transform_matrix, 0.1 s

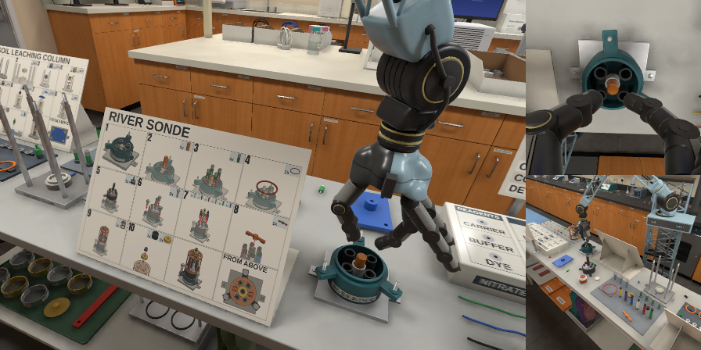R 429 -575 125, 0 0 -100, -26 -97 0, 24, tips 0 -25 176, 30 124 157, 0 23 178, -30 124 157. Base. Camera 3 -413 480, 86 6 -51, 11 -99 6
matrix: 0.965 -0.261 0.001 0.429 -0.261 -0.965 0.002 -0.575 0.000 -0.002 -1.000 0.125; gripper: 0.024; thumb: 0.000 -0.025 0.176; index: 0.030 0.124 0.157; middle: 0.000 0.023 0.178; ring: -0.030 0.124 0.157
base: 0.000 0.000 0.000

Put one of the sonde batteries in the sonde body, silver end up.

matrix: 0.966 -0.260 0.000 0.458 -0.260 -0.966 0.001 -0.582 -0.001 -0.001 -1.000 0.149; gripper: 0.021; thumb: 0.000 -0.024 0.176; index: 0.030 0.124 0.156; middle: 0.000 0.022 0.178; ring: -0.030 0.124 0.156
